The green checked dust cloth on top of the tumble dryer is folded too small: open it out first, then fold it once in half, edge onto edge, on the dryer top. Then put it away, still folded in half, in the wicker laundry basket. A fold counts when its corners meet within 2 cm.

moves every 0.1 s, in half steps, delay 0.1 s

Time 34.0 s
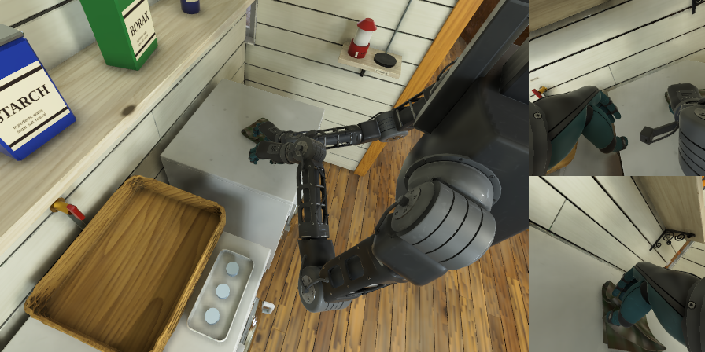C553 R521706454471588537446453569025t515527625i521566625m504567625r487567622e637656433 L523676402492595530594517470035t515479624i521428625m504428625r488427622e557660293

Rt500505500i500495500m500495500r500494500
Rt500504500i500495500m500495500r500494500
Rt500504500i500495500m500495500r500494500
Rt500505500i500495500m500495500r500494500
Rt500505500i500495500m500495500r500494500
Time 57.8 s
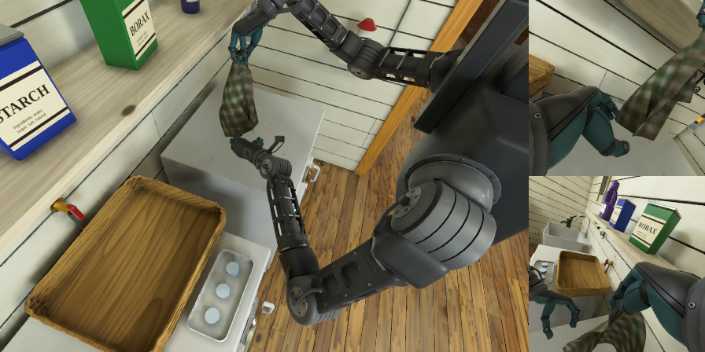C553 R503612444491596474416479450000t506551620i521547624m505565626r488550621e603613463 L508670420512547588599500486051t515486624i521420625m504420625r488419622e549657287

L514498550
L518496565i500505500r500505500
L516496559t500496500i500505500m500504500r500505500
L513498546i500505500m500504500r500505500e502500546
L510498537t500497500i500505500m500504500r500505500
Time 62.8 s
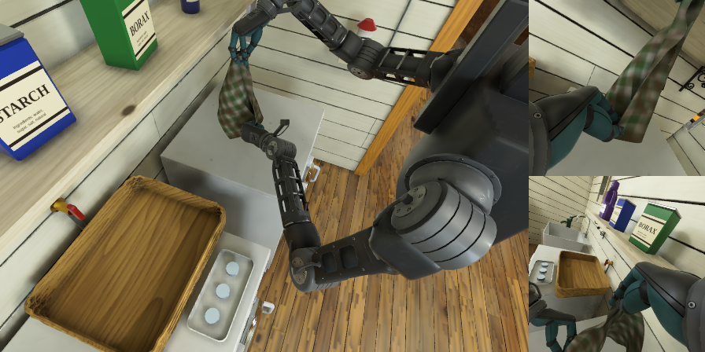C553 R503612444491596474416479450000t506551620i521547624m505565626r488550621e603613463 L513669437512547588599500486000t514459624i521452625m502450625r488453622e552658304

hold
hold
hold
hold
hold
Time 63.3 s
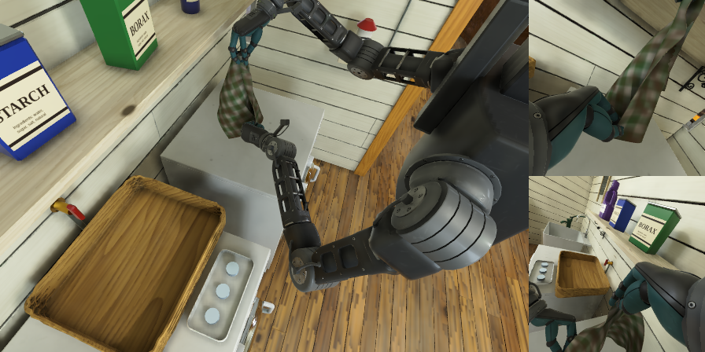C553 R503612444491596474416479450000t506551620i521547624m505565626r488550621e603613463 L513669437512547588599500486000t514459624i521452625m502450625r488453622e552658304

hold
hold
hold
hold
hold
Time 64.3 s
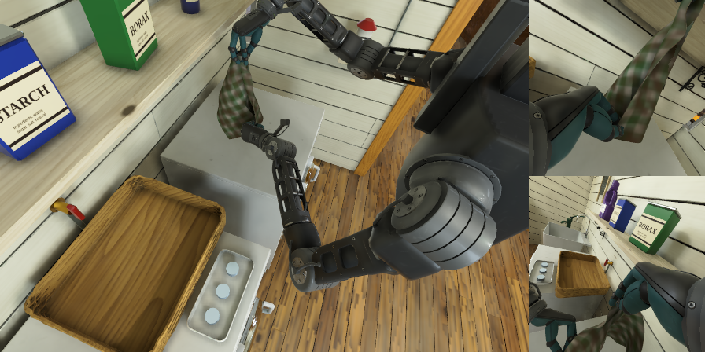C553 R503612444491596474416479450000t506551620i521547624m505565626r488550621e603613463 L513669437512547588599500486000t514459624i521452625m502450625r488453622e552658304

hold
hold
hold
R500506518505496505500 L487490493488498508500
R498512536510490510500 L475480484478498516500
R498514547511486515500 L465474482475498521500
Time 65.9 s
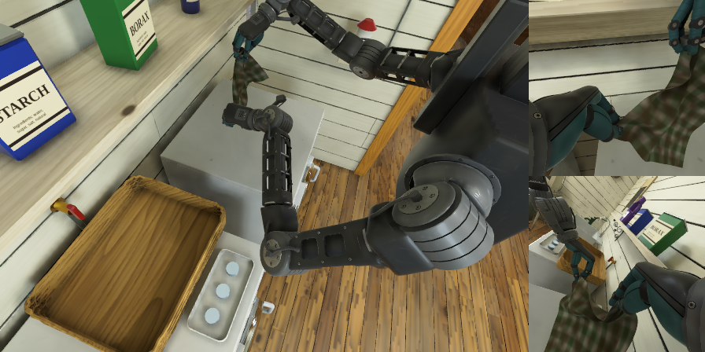C553 R502626469470595489440473425000t506552620i521547624m505565626r488550621e606614464 L492652427482583553594531484000t514460624i521453624m502450625r488453622e530646311

R496534530512486513500 L471460502473496521500
R494534525512486513500 L472460506473496521500
R495534523511486515500 L474460507475498521500
R495534523511486515500 L472460506475498521500
R495532521510488512500 L474464507475496519500
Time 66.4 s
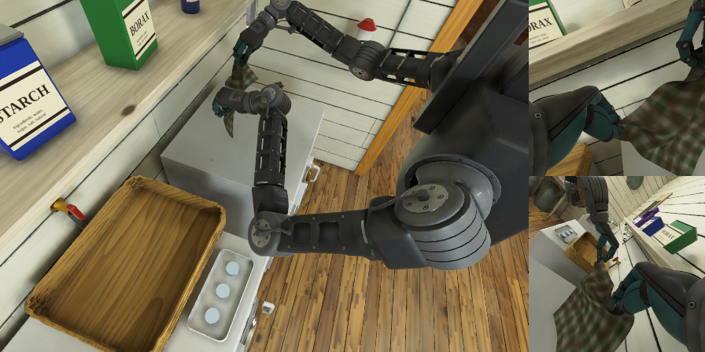C553 R501635477459591494454474415000t506552620i521547624m505565626r488550621e605614463 L484642426465588532587543477000t513460624i521453624m502450625r488453622e524639319

R495520513507492508500 L483476504483498513500
hold
L500500498500500502500
R502500500 L502500500
hold
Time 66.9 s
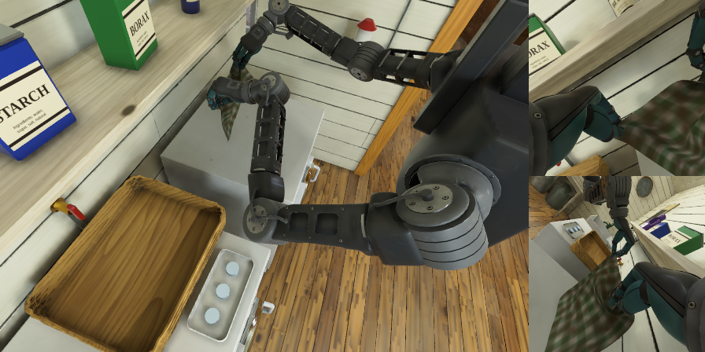C553 R500638479456589495459475412000t506552620i521547624m505565626r488550621e604614463 L481638427458588522584547474000t513460624i521453624m502450625r488453622e523636322

hold
hold
hold
hold
hold
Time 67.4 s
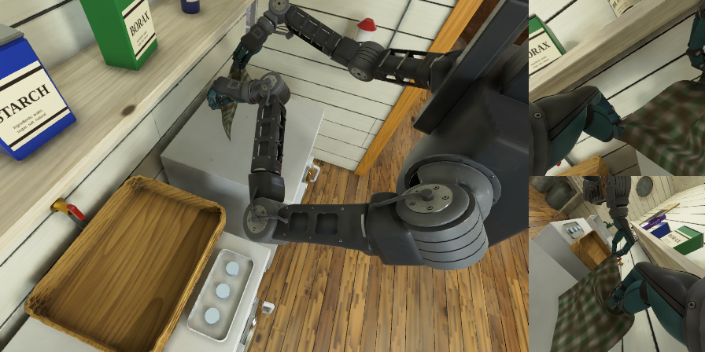C553 R500638479456590495459475412000t506552620i521547624m505565626r488550621e604614463 L481638427458588523584547474000t513460624i521453624m502450625r488453622e523636322

hold
hold
hold
hold
hold
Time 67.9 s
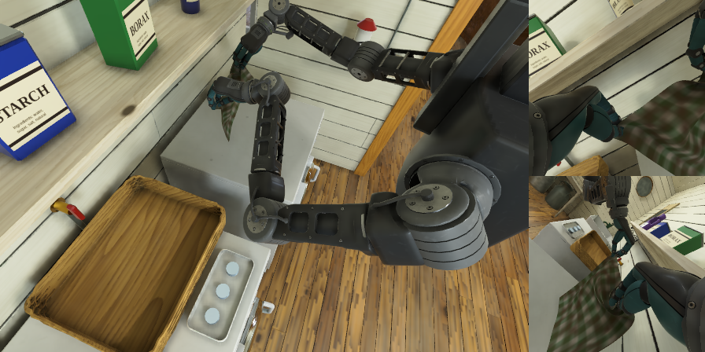C553 R500638479456590495459475412000t506552620i521547624m505565626r488550621e604614463 L481638427458588523584547474000t513460624i521453624m502450625r488453622e523636322

hold
hold
hold
hold
hold
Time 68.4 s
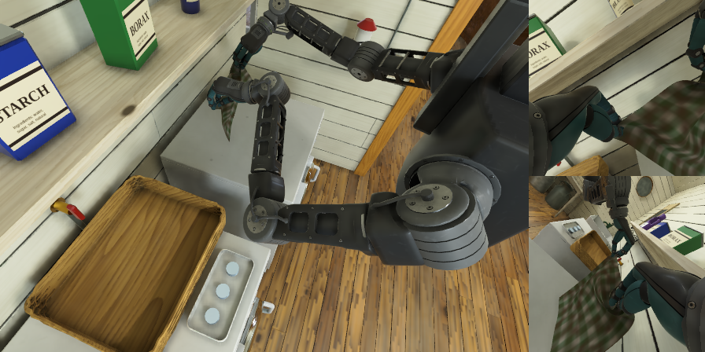C553 R500638479456590495459475412000t506552620i521547624m505565626r488550621e604614463 L481638427458588523584547474000t513460624i521453624m502450625r488453622e523636322

hold
hold
hold
hold
hold
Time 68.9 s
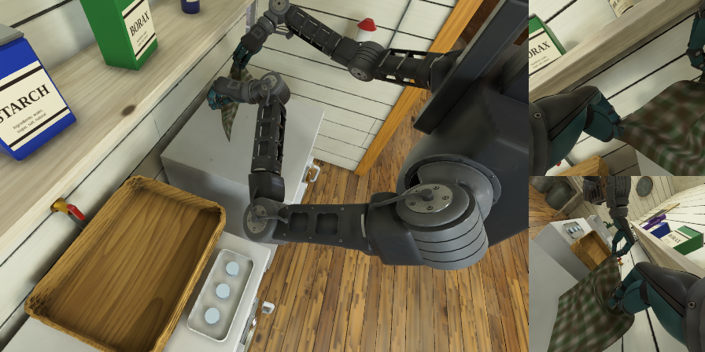C553 R500638479456590495459475412000t506552620i521547624m505565626r488550621e604614463 L481638427458588523584547474000t513460624i521453624m502450625r488453622e523636322

hold
hold
hold
hold
hold
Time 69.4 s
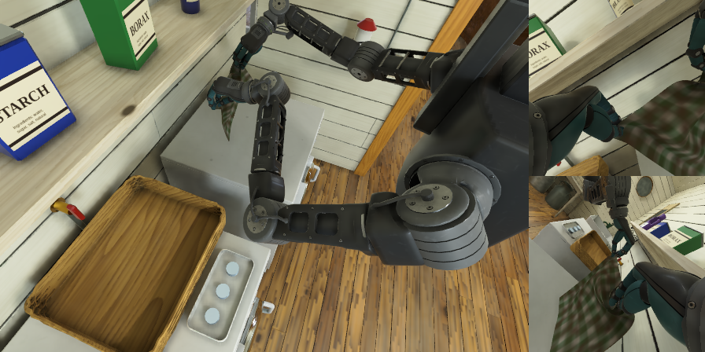C553 R500638479456590495459475412000t506552620i521547624m505565626r488550621e604614463 L481638427458588523584547474000t513460624i521453624m502450625r488453622e523636322

hold
hold
hold
R511524498498496498500 L511522494e501504488
R524550495497492493500 L523542489
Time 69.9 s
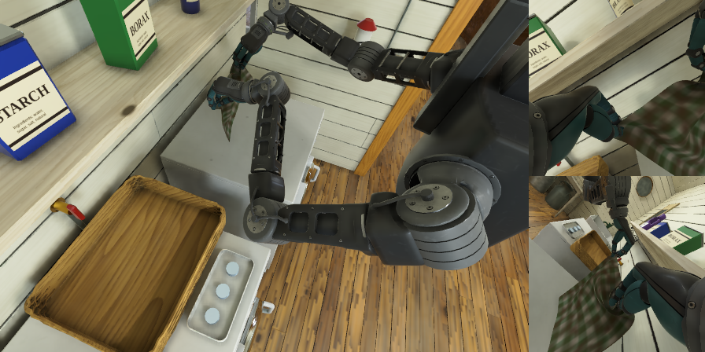C553 R501639479456590495460475412000t506552620i521547624m505565626r488550621e604614463 L482639427458588523584547474000t513460624i521453624m502450625r488453622e523636322

R533564491496490491500 L532556483498502502500
R535562489496488491500 L534554483
R541556489496484489500 L538550484498500500500
R548554486494482489500 L547548482498500498500
R553552483492480488500 L554546479499500496500
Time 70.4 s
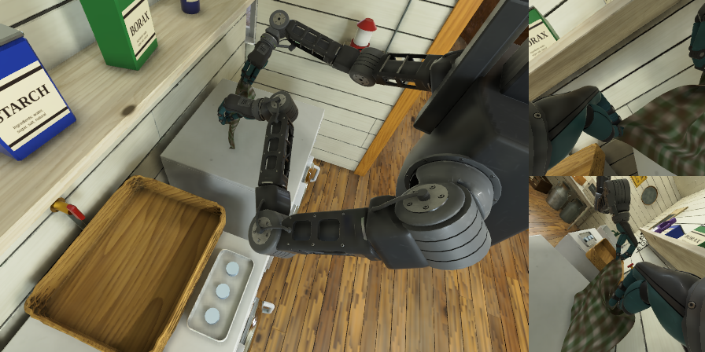C553 R511655475465593486469475409000t506552620i521547624m505565626r488550621e608619462 L492653422459588522584546473000t513460624i521453624m502450625r488453622e527642316

R555552481491478486500 L554544479e517522477
R555548481493478486500 L554546479498500498500
R555548481492480488500 L553546481498500498500
R558548480492482488500i498483491e522516503 L556546479
R558550480492484490500 L556548479500500498500
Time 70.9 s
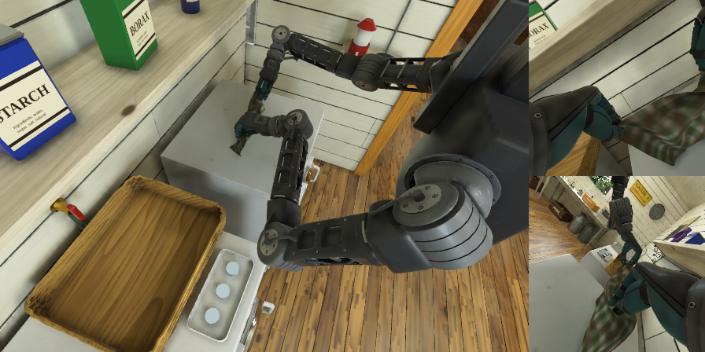C553 R526668470479594474482471406000t506552620i521546624m505565626r488550621e612624462 L506665417461590521585544472000t513460624i521453624m502450625r488453622e533648311

R557546482494486490500 L554548479498500498500
R558548480493486492500 L555548481498502498500
R556548479493486492500 L555548481e522514482
R556548479494486490500 L554548479500500498500e522514482
R556546479496486491500 L554548479e524514485
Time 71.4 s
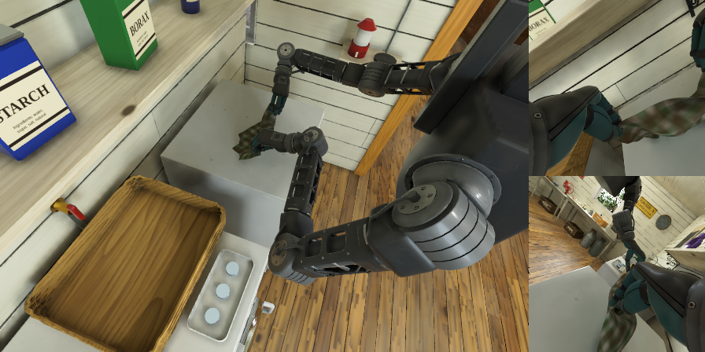C553 R541680464490594467492466406000t505552620i521546624m505565626r488550621e619630461 L520677412462590521586542472000t513460624i521453624m502450625r488453622e540653306

R556546479496486491500 L554548479498500498500
R556546479493484492500 L553548481
R553546481493486492500 L551546481498500498500
R551544482495488495500 L549544484499500496500
R549540484498490498500 L546542486
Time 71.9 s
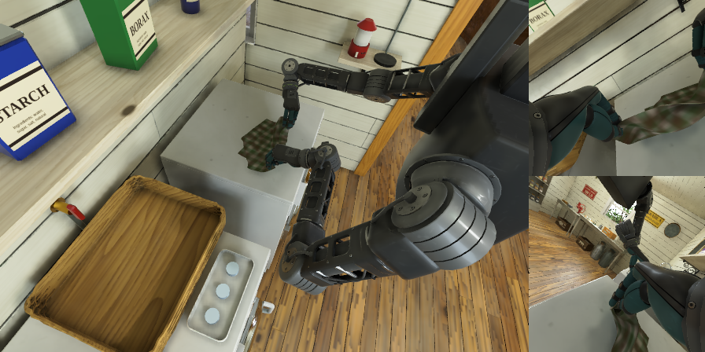C553 R556691459500593462501462407000t505552620i521546624m505565626r488550621e626635459 L533689407464591520587540471000t513460624i521453624m502450625r487453622e547657303

R544538485500492498500 L542542485499502496500
R542536485500492500500 L540540484499502496500e516508491
R543536483500492500500 L538540484497500495500e516506493
R543536483500490500500 L538538486499500496500e517508496
R540534486500490500500 L540538486499500494500e520508494
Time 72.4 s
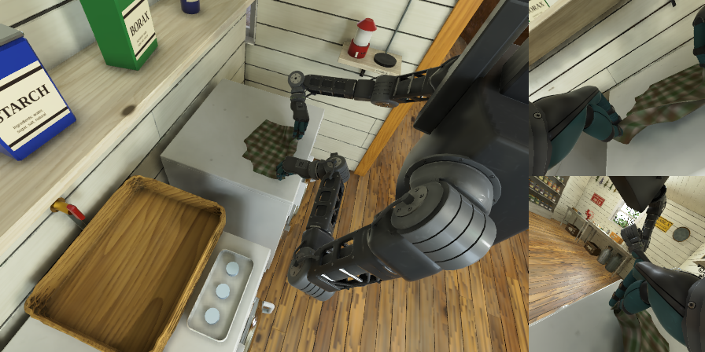C553 R567700455503593463508462408000t505552620i521546624m505565626r488550621e634639458 L544700403468593519588536470000t513459624i521453624m502450625r488453622e552659300

R538532486500492500500 L536536485499500496500
R531526488 L529528490497500495500
R524520491500496500500 L522524493497502495500
R520516494 L518520494499502496500
R515512495 L513516495499500496500
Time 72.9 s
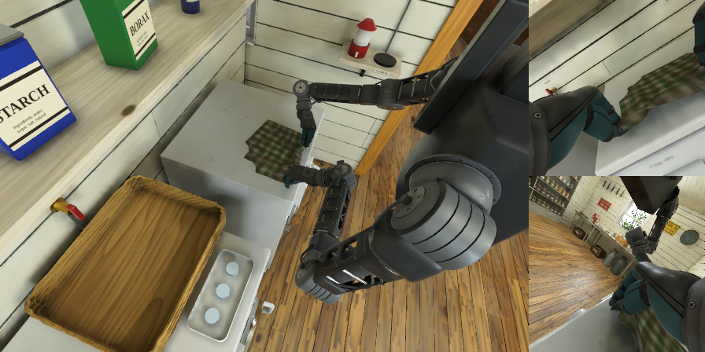C553 R575707452505593463513462408000t505552620i521546624m505565626r488550621e639641457 L551707400472594518589532469000t513459624i521453625m502450625r488453622e556660299

R511508496500498498500 L509510496
hold
hold
hold
hold
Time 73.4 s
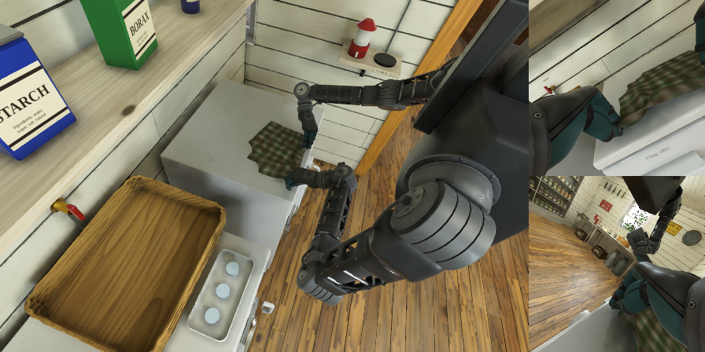C553 R576708452506593463513462408000t505552620i521546624m505565626r488550621e640641457 L552708400473595517590531469000t513459624i521453625m502450625r488453622e557661299

hold
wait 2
R489476506497514497500 L493476505498500502500
R477454509493526496500 L484450509495500503500
R473440512491532494500 L479436514495500505500
R473442512491534494500e520490511 L479438514495500505500e480492518
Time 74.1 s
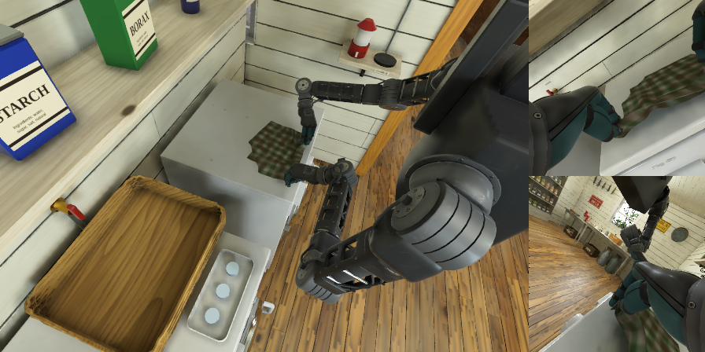C553 R572700453502591459499459409000t505552620i521546624m505565626r488550621e642640458 L550700401471595515589532469000t513459624i521453625m502450625r488453622e555660300

R471442510491534494500 L477440511495500505500
R468440514491534494500 L472438514495500505500
R460438516489534494500 L464436517495500505500
R451436520487536493500 L455436517495500505500
R444432523485536493500 L449434519496500507500e468484526
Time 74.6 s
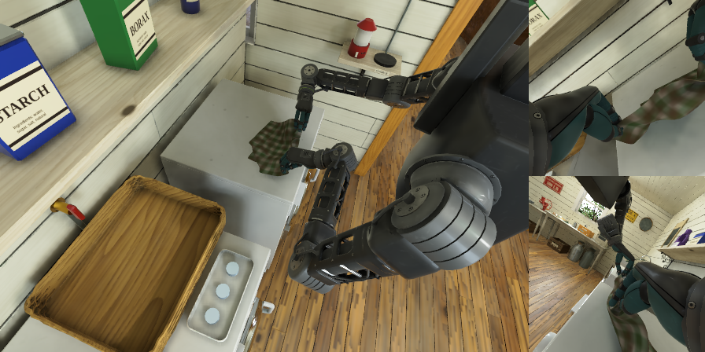C553 R562684457494587452469453418000t505552620i521546624m505565626r488550621e644638460 L541684405467594511588535467000t513459624i521453624m502450625r488453622e550658306

R442432522485536493500 L446432521496500507500e465482529
R444432523485536493500 L446432523495500505500e467480530
R444432521485536493500 L448432521495500505500e471480530
R444432523485536493500 L448432521496500507500e469478530
R442434520485536493500 L446434521496500507500
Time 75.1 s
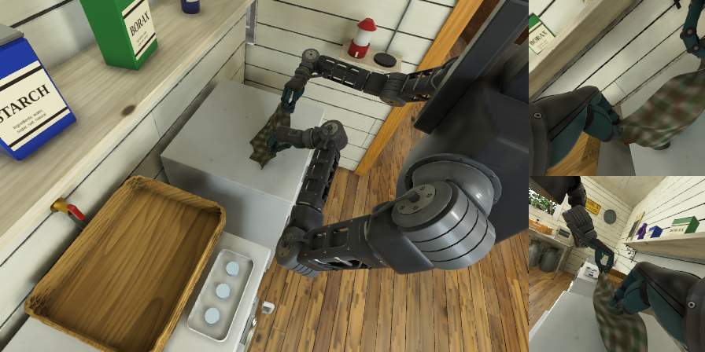C553 R547667462483582445442447439000t505552620i521546624m505565626r488550621e642637461 L528667410462592507586538466000t513459624i521453624m502450625r488453622e542653313

R440434522485538493500 L442434522497500505500
R438436523485536493500 L440436524497500505500
R435438525487532493500 L435440527494502507500
R429442527489528495500 L430444528494502507500
R424446528488524497500 L424446528494502507500e463464529
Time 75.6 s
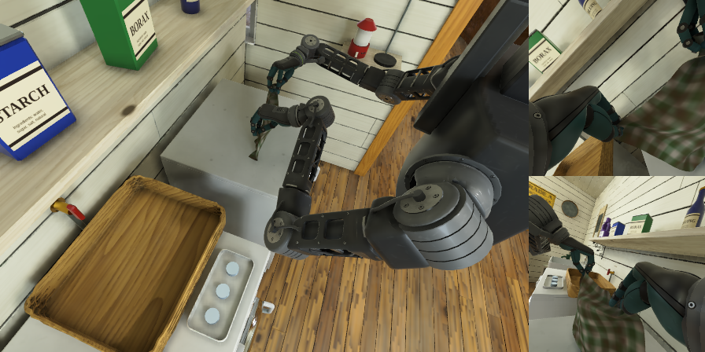C553 R530650468471576442424445465000t505553620i521545624m505565626r488550621e636635462 L511651416457590504584541464000t513459624i521453624m502450625r488453622e534646321

R422448528486524499500 L422448530496500509500e461460526
R422448528488524497500 L420450530496500509500
R424450528488524497500 L424450530496502507500
R427452527488524497500e454472504 L426452531494502507500
R431456526488524497500 L429456527496502507500
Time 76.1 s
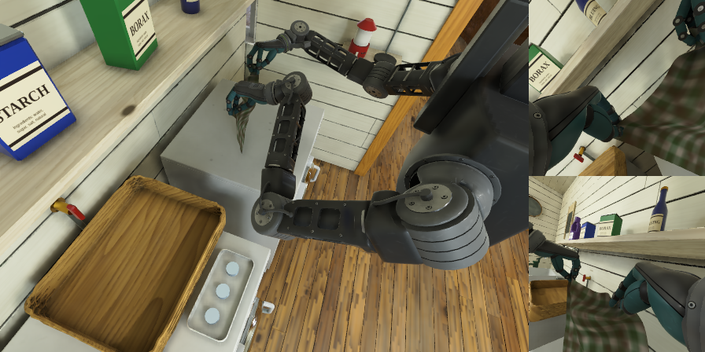C553 R510637476461570440418444488000t505553620i521545624m505565626r488550621e622629463 L491638424452588500581544461000t513460624i521453624m502450625r488453622e526636328

R440464524490520500500 L438466523498502508500
R449476519494516501500 L449476519501502506500
R456486515496512501500 L457484517501502504500
R464486515496510499500 L462488514503502505500
R477492509496508499500 L476492509
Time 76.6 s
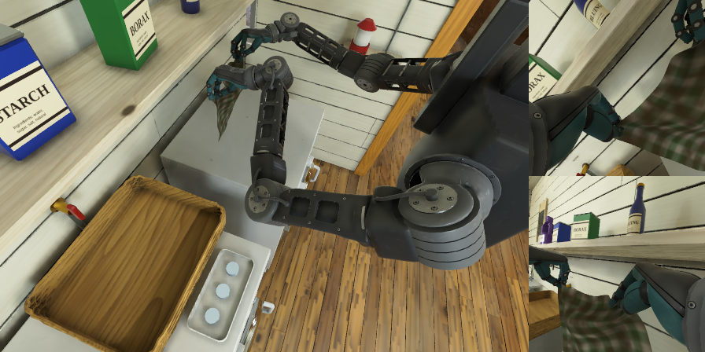C553 R497631481453567442417444503000t505553619i521545624m505565626r488550622e612623462 L478631429448585500578548460000t513460624i521453624m502450625r488453622e523630332

L491498502502500502500
hold
R500500500
hold
hold
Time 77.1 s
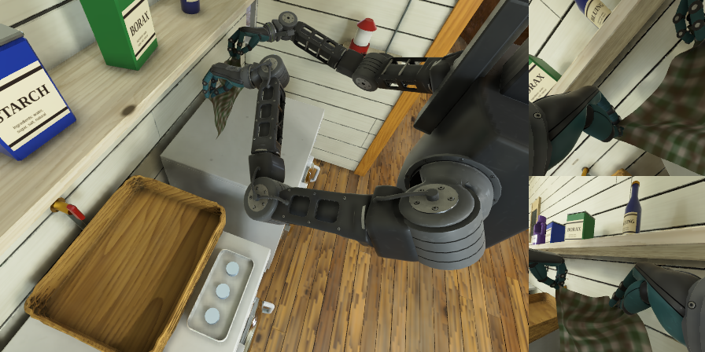C553 R495631481453566442417444505000t505553619i521545624m505565626r488550622e611623462 L477631429447585500578549460000t513460624i521453624m502450625r488453622e523630332

L500500500
hold
hold
hold
hold
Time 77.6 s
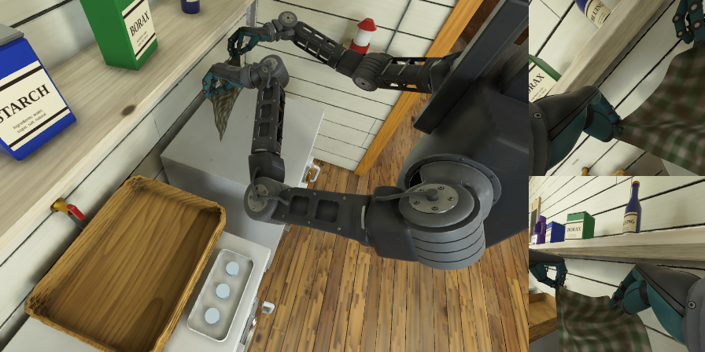C553 R495631481453566442417444505000t505553619i521545624m505565626r488550622e611623462 L477631429447585500578549460000t513460624i521453624m502450625r488453622e523630332

hold
hold
hold
hold
hold
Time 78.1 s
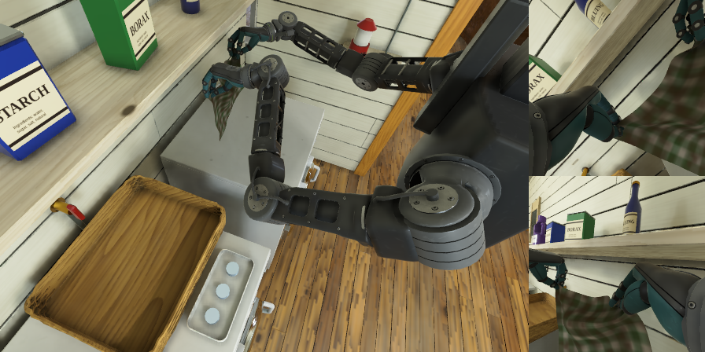C553 R495631481453566442417444505000t505553619i521545624m505565626r488550622e611623462 L477631429447585500578549460000t513460624i521453624m502450625r488453622e523630332

hold
hold
hold
hold
hold
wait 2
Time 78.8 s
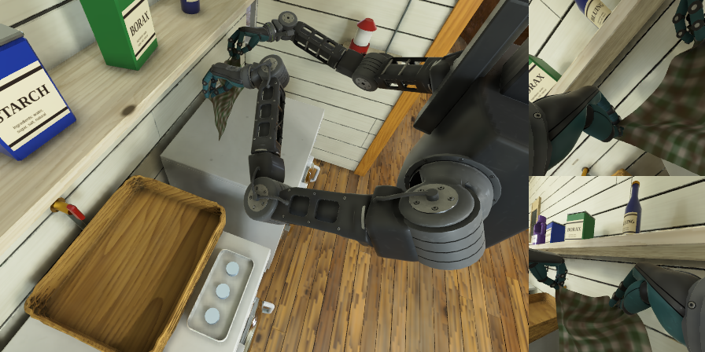C553 R495631481453566442417444505000t505553619i521545624m505565626r488550622e611623462 L477631429447585500578549460000t513460624i521453624m502450625r488453622e523630332

hold
hold
hold
R498526498504498501500 L498502500499500494500
R495554497508494500500 L496504501498498489500e497492505
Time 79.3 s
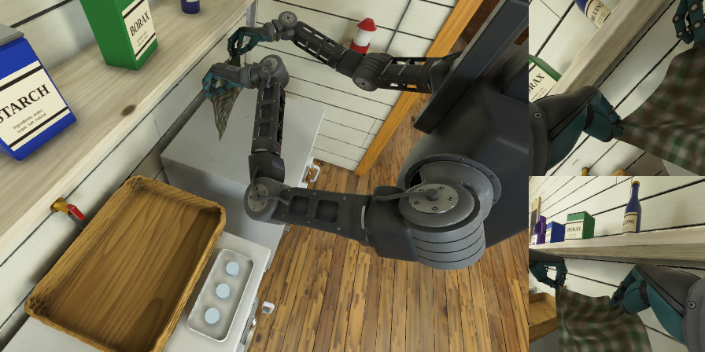C553 R495632481453567442417444504000t505553619i521545624m505565626r488550622e611623462 L476631429448586500579547460000t513460624i521453624m502450625r488453622e523630332

R493570494508492500500 L496506501499498485500
R493566496508492500500 L496506501501498486500
R495568497511494498500 L496506501501498486500
R495570495511494498500 L494506501499498485500
R493568494511494498500 L494506501499498485500
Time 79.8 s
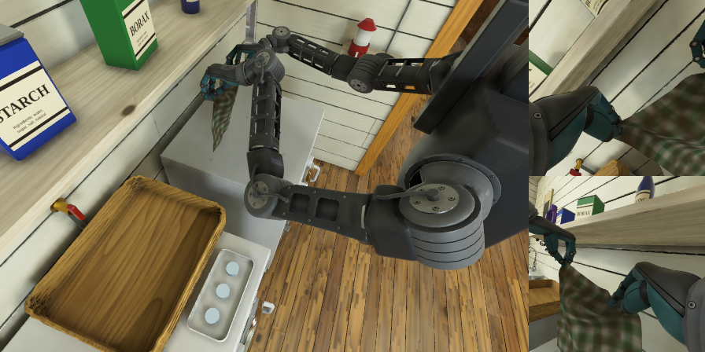C553 R494650480457572445417445494000t505553619i521545624m505565626r488550622e605623458 L476633429460591499585537462000t513459624i521453624m502450626r487453622e523628335

R493562496509494498500 L496504501499498485500
R496540499 L498504502500498490500
hold
R502504502
hold
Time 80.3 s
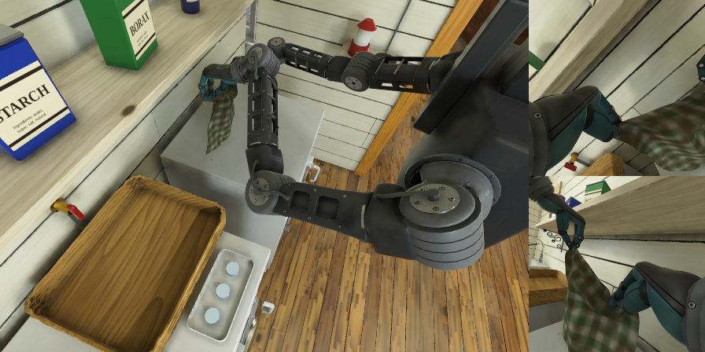C553 R493659479459574446417446489000t505553619i521545624m505565626r488551622e599619456 L476634430466594499588531463000t513459624i521452625m502450626r488453622e523628336

hold
hold
hold
hold
hold
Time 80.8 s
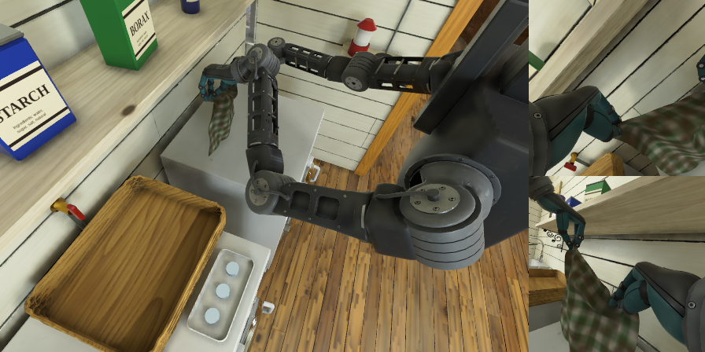C553 R493659479459574446417446489000t505553619i521545624m505565626r488551622e599619456 L475634430466594499588531463000t513459624i521452625m502450626r488453622e523628336

hold
hold
hold
hold
hold
